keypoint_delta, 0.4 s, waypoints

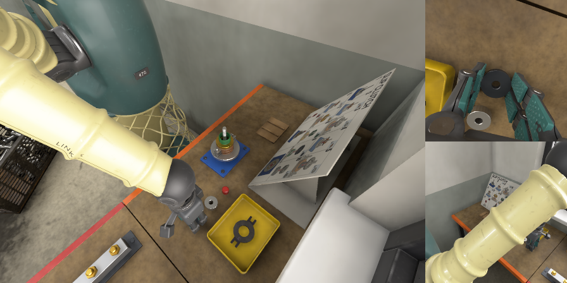R -100 568 170, 0 100 0, -73 0 68, 43. Base. Camera 588, -6 79 61, 100 7 0

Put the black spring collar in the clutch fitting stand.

R503433506495501505504501496 B500500500
